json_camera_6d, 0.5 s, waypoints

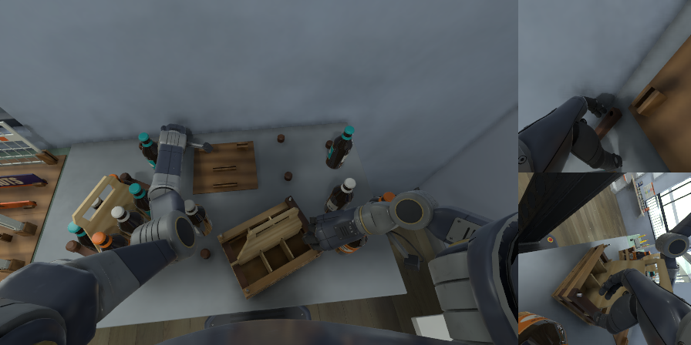R 154 150 636, -15 11 98, -89 42 -18, 30, tips 15 24 125, 24 69 125, 6 69 125, -10 40 66, -22 39 60. L -296 -94 913, -34 40 85, 4 91 -42, 80, tips 15 1 124, 24 -94 125, 6 -94 125, -10 -40 66, -21 -39 59. Base. Head -6 60. Camera 774, 0 -50 -87
{"right": {"position": [0.154, 0.150, 0.636], "rotation": [0.433, 0.900, -0.040, -0.889, 0.420, -0.181], "gripper": 0.030, "thumb": [0.015, 0.024, 0.125], "index": [0.024, 0.069, 0.125], "middle": [0.006, 0.069, 0.125], "ring": [-0.010, 0.040, 0.066], "little": [-0.022, 0.039, 0.060]}, "left": {"position": [-0.296, -0.094, 0.913], "rotation": [0.938, 0.112, 0.328, 0.038, 0.907, -0.418], "gripper": 0.080, "thumb": [0.015, 0.001, 0.124], "index": [0.024, -0.094, 0.125], "middle": [0.006, -0.094, 0.125], "ring": [-0.010, -0.040, 0.066], "little": [-0.021, -0.039, 0.059]}, "base": [0.000, 0.000, 0.000], "head": [-0.100, 1.050]}

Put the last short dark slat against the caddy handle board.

{"right": {"position": [0.154, 0.150, 0.636], "rotation": [0.434, 0.900, -0.040, -0.889, 0.420, -0.180], "gripper": 0.030, "thumb": [0.015, 0.024, 0.125], "index": [0.024, 0.069, 0.125], "middle": [0.006, 0.069, 0.125], "ring": [-0.010, 0.040, 0.066], "little": [-0.021, 0.039, 0.059]}, "left": {"position": [-0.297, -0.089, 0.921], "rotation": [0.938, 0.113, 0.329, 0.038, 0.907, -0.420], "gripper": 0.080, "thumb": [0.015, 0.001, 0.124], "index": [0.024, -0.094, 0.125], "middle": [0.006, -0.094, 0.125], "ring": [-0.010, -0.040, 0.066], "little": [-0.021, -0.039, 0.059]}, "base": [0.000, 0.000, 0.000], "head": [-0.102, 1.049]}
